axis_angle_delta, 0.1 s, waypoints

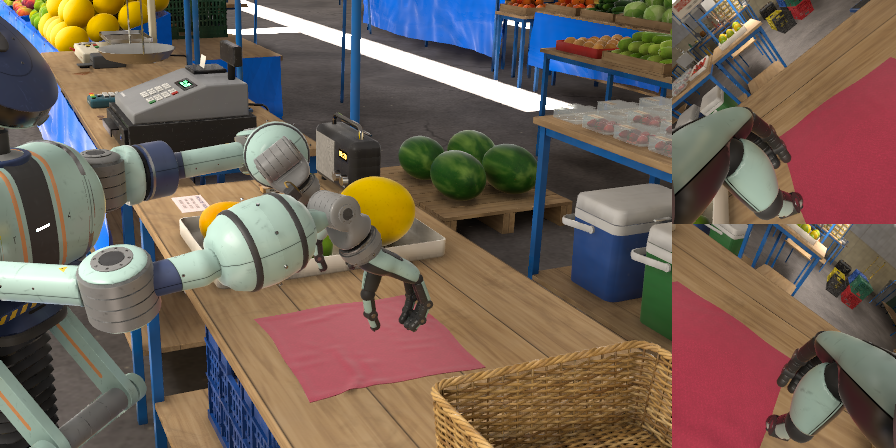R 657 142 955, -2 0 -100, 72 69 -1, 35, tips 15 22 124, 21 72 125, 4 73 125, -12 73 122. L 493 320 959, -1 0 -100, -75 -66 1, 37, tips 15 -20 124, 21 -72 125, 4 -73 125, -12 -73 122. Camera 1058 -1045 1554, -36 87 -33, 92 39 1

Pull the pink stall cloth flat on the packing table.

right position: -0.2 0.5 -1.2; rotation: 0.17 -0.33 -0.93 0.5; gripper: 3.6; thumb: 0.0 -0.1 0.0; index: 0.0 0.1 0.0; middle: 0.0 0.1 0.0; ring: 0.0 0.0 0.0
left position: 0.1 -0.2 -1.5; rotation: 0.07 -0.02 -1.00 1.9; gripper: 3.6; thumb: 0.0 0.1 0.0; index: 0.0 0.0 0.0; middle: 0.0 0.1 0.0; ring: 0.0 0.0 0.0
